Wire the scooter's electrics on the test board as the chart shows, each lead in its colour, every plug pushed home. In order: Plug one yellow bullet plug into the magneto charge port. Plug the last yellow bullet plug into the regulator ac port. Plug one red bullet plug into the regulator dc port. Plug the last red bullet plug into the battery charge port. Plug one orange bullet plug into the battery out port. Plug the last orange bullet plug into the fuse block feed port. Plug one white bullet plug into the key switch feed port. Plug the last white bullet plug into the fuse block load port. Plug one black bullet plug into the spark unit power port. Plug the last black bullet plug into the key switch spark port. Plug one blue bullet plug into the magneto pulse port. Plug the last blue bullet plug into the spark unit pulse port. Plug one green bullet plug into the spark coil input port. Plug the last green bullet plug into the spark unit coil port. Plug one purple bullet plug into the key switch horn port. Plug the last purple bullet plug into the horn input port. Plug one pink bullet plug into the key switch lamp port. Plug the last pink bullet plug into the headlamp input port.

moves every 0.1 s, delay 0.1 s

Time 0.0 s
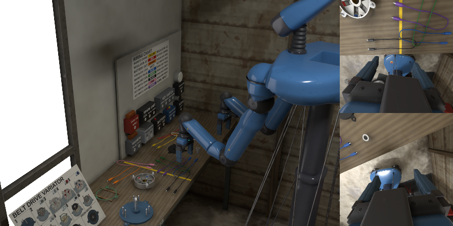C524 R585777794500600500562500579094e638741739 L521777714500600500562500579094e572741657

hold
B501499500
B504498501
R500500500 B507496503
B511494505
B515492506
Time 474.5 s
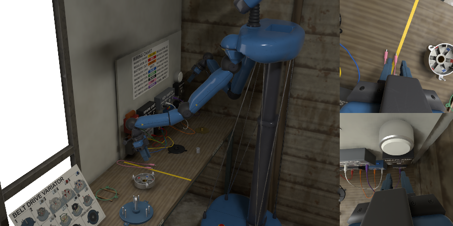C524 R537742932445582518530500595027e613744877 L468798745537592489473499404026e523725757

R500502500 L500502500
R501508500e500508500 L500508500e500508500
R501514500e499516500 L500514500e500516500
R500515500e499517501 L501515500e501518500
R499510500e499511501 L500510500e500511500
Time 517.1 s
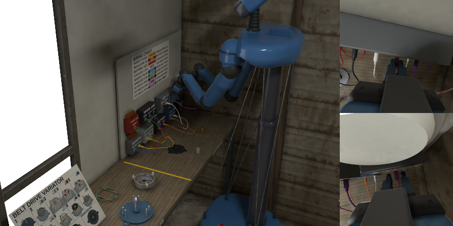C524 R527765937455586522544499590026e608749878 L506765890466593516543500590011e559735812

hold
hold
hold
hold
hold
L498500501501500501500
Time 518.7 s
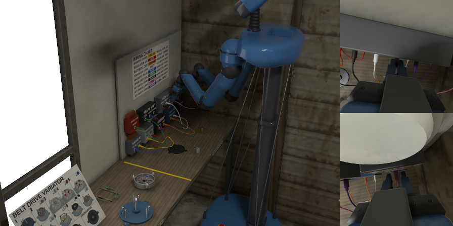C524 R527765937455586522544499590026e608749878 L505765891466593516543500590011e558734813

hold
L494500503
L493499503
hold
hold
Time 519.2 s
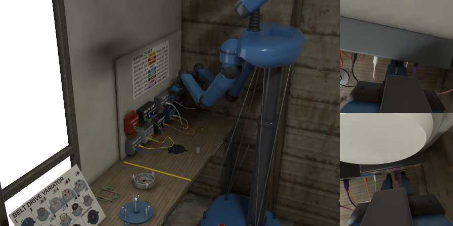C524 R527765937455586522544499590026e608749878 L505765891467593516543500590011e558734813

L495499503
L496499502
L498499501
L499499500
L501499500
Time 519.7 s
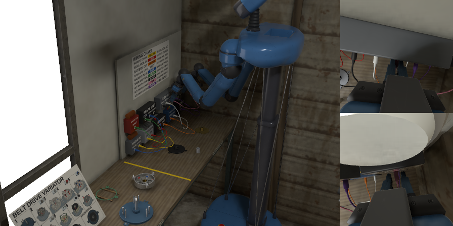C524 R527765938455586522544499590026e608749878 L505765891466593517543499590011e559734813

L502499499
hold
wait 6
L501499499
L501499499500500500500
hold
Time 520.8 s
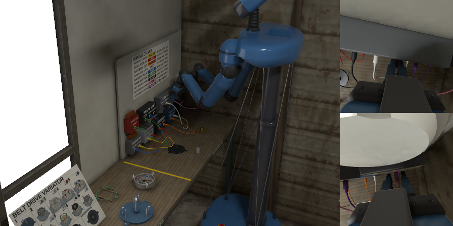C524 R526765938455586522544499590026e608749878 L505765891465592517543499590011e559735812

hold
L501499499500500500516
hold
hold
hold
hold
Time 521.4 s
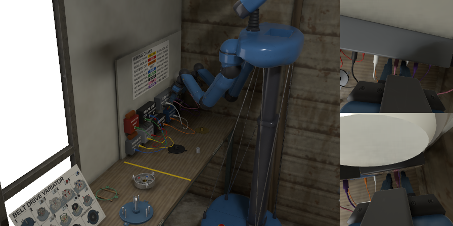C524 R527765938455586522544499590026e608749878 L505765891465592517543499590027e559735812

hold
hold
hold
hold
R503496498 L504493499
R506491497 L508486497
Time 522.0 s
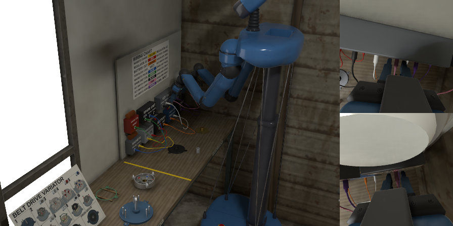C524 R527765937455586522544499590026e608749878 L505764891465592517543499590027e559735812

R509487495 L511479493
R511484494 L512475489500500501540
R512481492500500501500 L510475481501500504540
R511480491501499501540 L506478473502500506540
R511480490501498502540 L502481469503500506540
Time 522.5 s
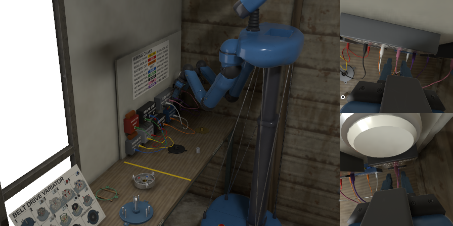C524 R532757934454586523543500590026e610750877 L510752884461590519543500590039e563739808

R510480488501498504540 L498482467503500507534
R508480488502498504540 L496483466502500507500
R507480487502499504540 L495484466502500506500
R506481486501500504540 L494485466502500505500
R505482484501500503530 L493485465502500505500
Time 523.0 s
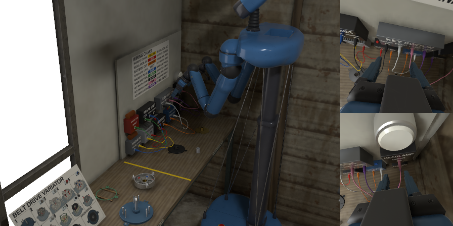C524 R537746928447582524541500591057e613751874 L509743866451584524544500590080e566746796

R503483482501501503500 L491487465502500504500
R502485481501501502500 L490489466502499504500
R500487483501501502500 L489490470501499504500
R499489485501501502500 L490492474501500503500
R499493488501501501500 L492495480
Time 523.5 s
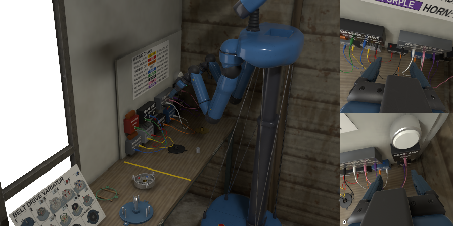C524 R538737918444578527543500590080e613752871 L504736848445579527544500590080e567749786

R499495492500501501500 L494497487500500501500
L497499494
R500499499
hold
hold
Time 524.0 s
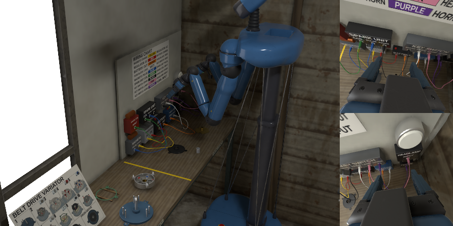C524 R538735915443578527543500590080e613752871 L502735843444578527544500590080e567750785

hold
R500500500
hold
hold
hold
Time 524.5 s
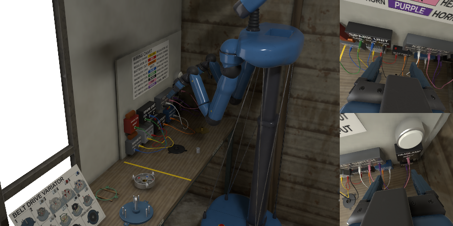C524 R538736915443578527543500590080e613752871 L502735843444578527544500590080e567750785

hold
hold
hold
hold
hold
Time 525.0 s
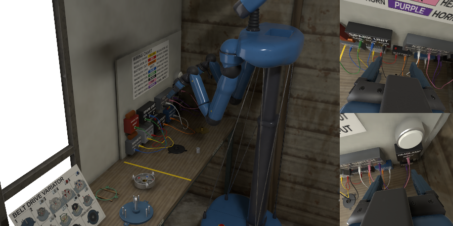C524 R538736915443578527543500590080e613752871 L502735843444578527544500590080e567750785

done
